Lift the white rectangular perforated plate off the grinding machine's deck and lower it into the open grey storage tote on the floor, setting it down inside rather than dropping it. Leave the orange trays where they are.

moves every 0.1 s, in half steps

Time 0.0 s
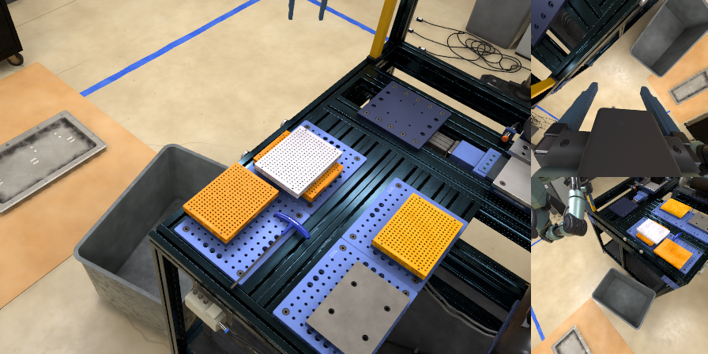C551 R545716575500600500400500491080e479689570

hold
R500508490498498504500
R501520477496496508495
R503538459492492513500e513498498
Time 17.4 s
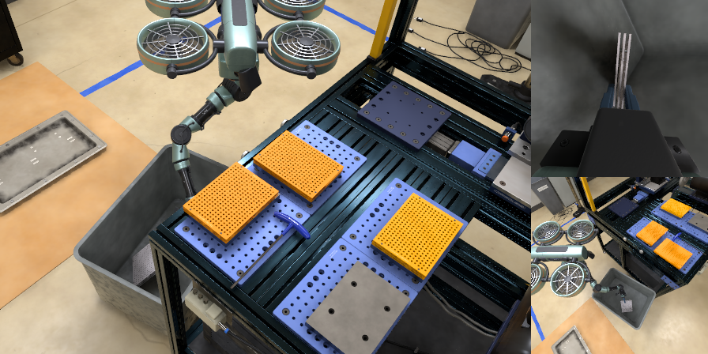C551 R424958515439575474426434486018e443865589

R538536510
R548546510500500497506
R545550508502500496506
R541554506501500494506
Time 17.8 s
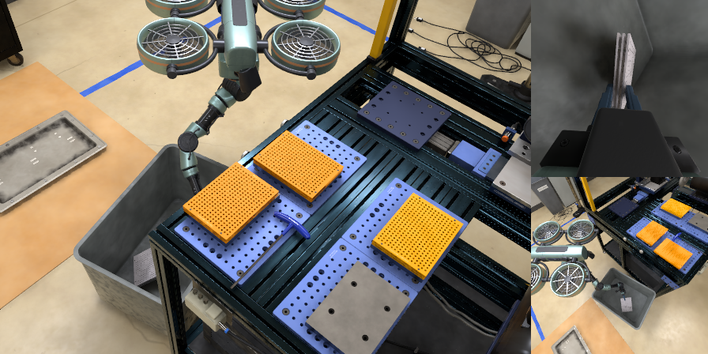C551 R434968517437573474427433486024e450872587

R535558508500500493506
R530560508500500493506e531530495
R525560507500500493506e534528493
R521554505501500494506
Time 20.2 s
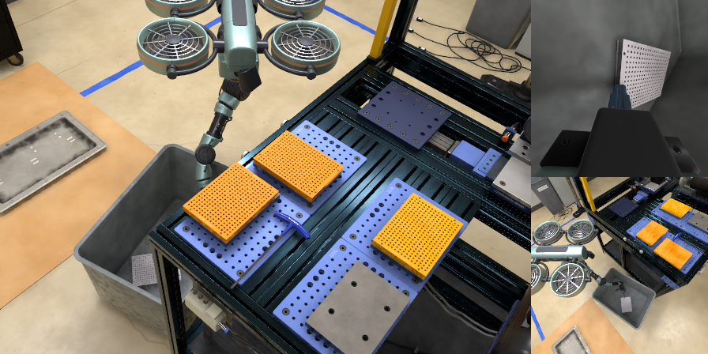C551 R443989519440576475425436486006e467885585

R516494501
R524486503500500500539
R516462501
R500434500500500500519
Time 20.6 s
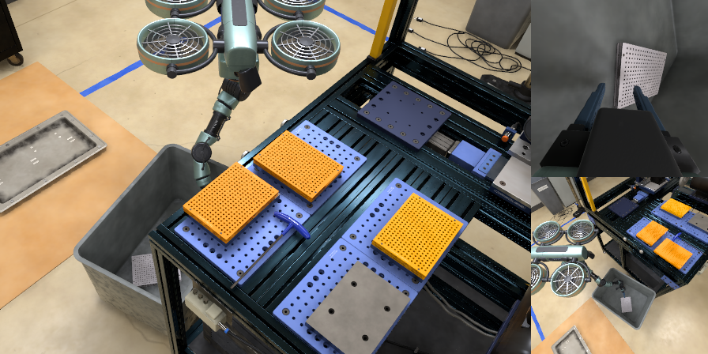C551 R446982520440576474425436486059e463883585

R487416499e436444503
R480408499500500500503e436438503
R475404496e441438507
R470402492501500502503e450438508
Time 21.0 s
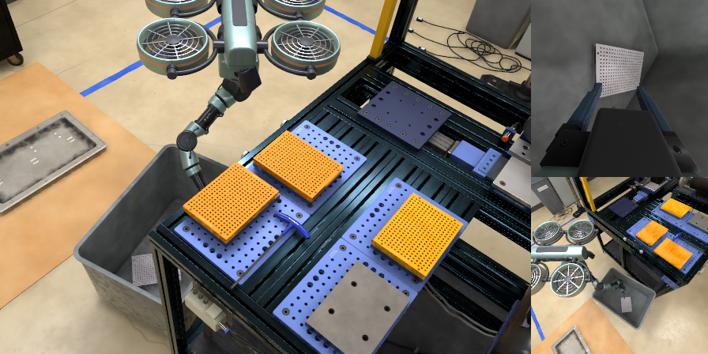C551 R442961519440576474425436485067e449870586

R469400490e456438511
R471402493500500500503e460438513
R472402495e465438512
R472402495500502500503e469440515
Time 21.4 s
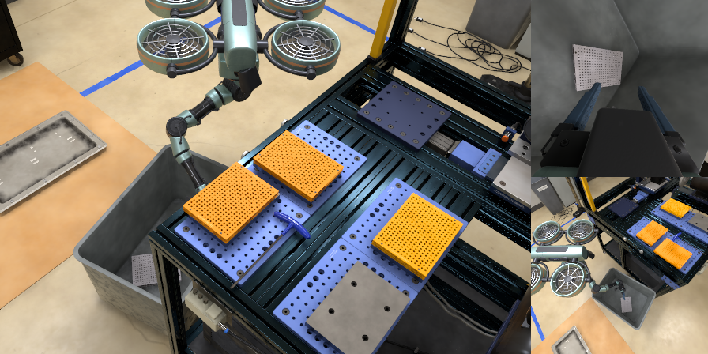C551 R436939517440576474425436486073e439856589

R471400493e473440517
R468400496500500500503e475438520
R467402498
R469404497500500500503
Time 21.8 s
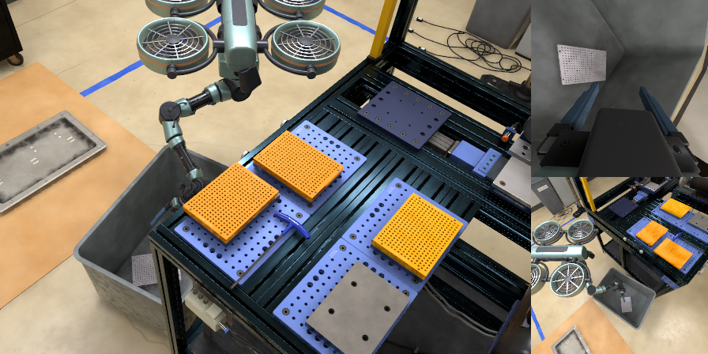C551 R429917517440576474425436486079e433842594

R471410496
R474416494e493448515
R479436495
R485456496
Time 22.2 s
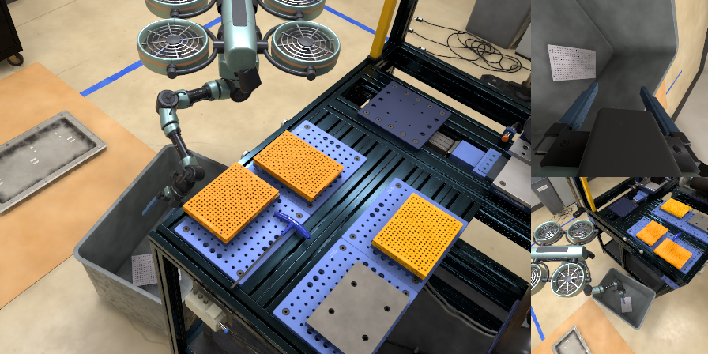C551 R423900516440576474425436486079e431832598

R492478499
hold
hold
hold
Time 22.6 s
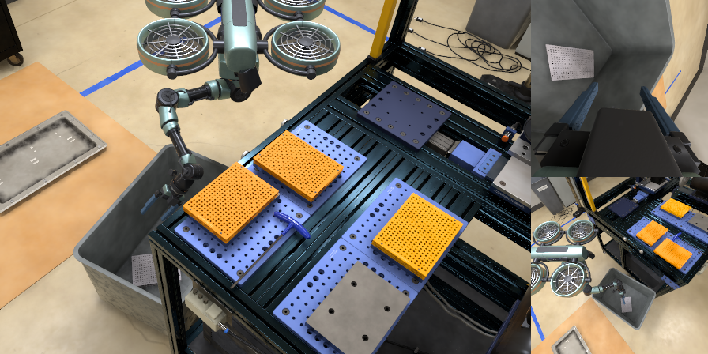C551 R423899515440576474425436486079e431830598

hold
hold
hold
hold
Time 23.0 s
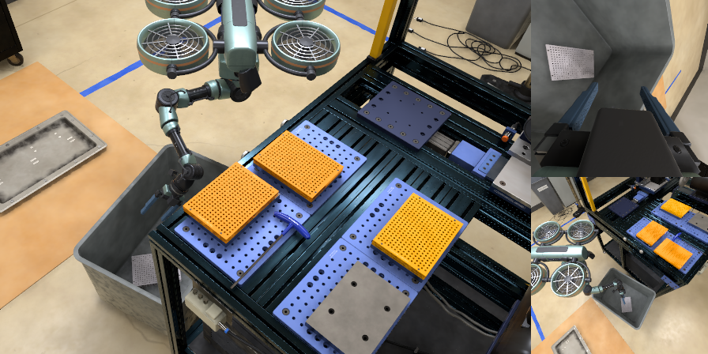C551 R423899515440576474425436486079e431831598

done
